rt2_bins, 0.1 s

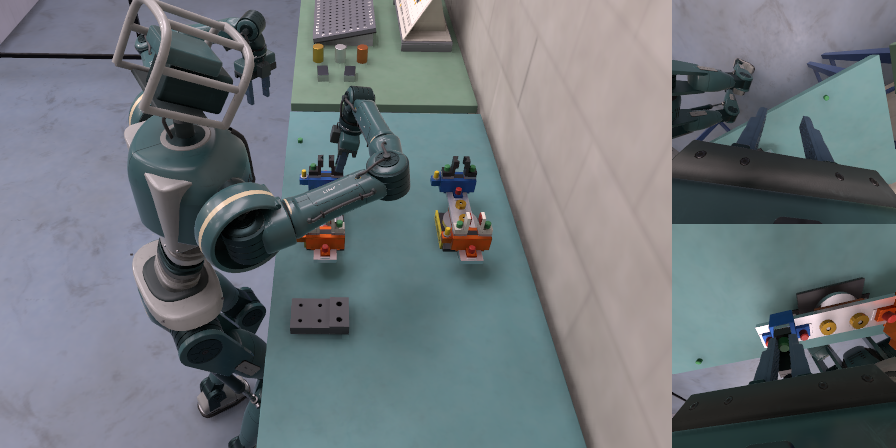R 430 43 148, -18 11 -98, -52 -86 0, 15. L 337 335 231, 1 -1 -100, 96 27 0, 47. Base. Camera -212 -964 1110, 38 60 -70, 85 -52 2

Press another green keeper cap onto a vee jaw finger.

0 128 128 128 128 128 128 187 128 128 128 128 128 128 147 128 128 128
